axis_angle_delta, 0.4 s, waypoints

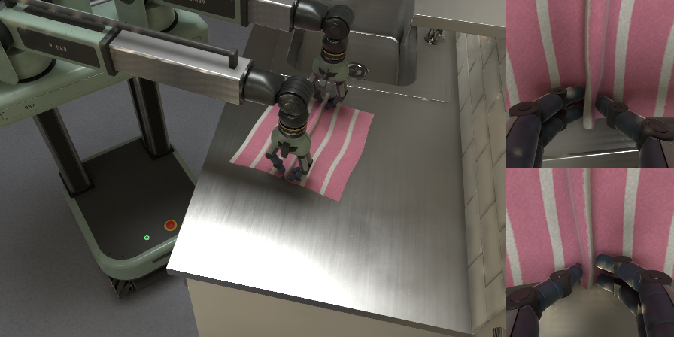R 606 246 927, 1 1 -100, 84 55 1, 13, tips 0 -16 145, 12 14 147, -12 15 146. L 466 465 927, 1 0 -100, -84 -54 -1, 11, tips 0 15 145, 12 -13 146, -12 -13 146. Camera 1126 -200 1836, -50 33 -80, 54 84 2

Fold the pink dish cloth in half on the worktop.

right position: 0.0 0.0 -0.2; gripper: 0.1; thumb: 0.0 0.5 0.0; index: 0.0 -0.8 0.0; middle: 0.0 -0.7 0.0
left position: 0.0 0.0 -0.2; rotation: -0.25 -0.04 0.97 0.3; gripper: 0.1; thumb: 0.0 -0.5 0.0; index: 0.0 0.6 0.0; middle: 0.0 0.6 0.0
